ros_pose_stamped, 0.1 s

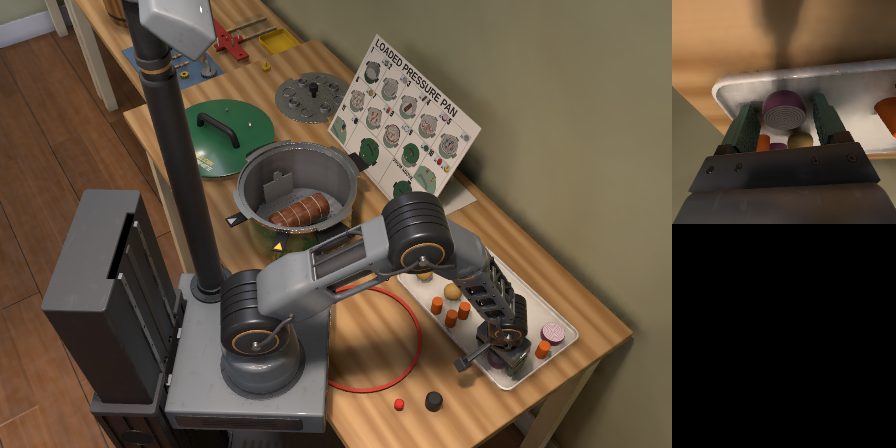R 536 90 23, 13 12 -98, -68 73 0, 66. Base. Camera 219 -582 1254, -2 64 -77, 100 3 0
pose: {position: {x: 0.5356, y: 0.0905, z: 0.0231}, orientation: {x: -0.364, y: 0.927, z: 0.031, w: 0.081}}
gripper: {position: 0.0662}
base: {forward: 0.0000, left: 0.0000, turn_left: 0.000}

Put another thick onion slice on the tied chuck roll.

pose: {position: {x: 0.5353, y: 0.0905, z: 0.0226}, orientation: {x: -0.364, y: 0.927, z: 0.031, w: 0.081}}
gripper: {position: 0.0443}
base: {forward: 0.0001, left: 0.0000, turn_left: 0.000}
